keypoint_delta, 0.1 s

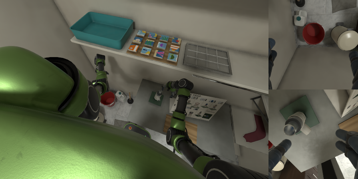R 306 758 352, 2 100 -2, 70 -3 -71, 79, tips 0 -49 145, 12 47 147, -12 48 147. L -344 830 567, 0 100 0, -45 0 -89, 126, tips 0 75 145, 12 -74 147, -12 -74 147. Base. Camera 1029, 0 89 45, 100 0 0

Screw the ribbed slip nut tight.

done
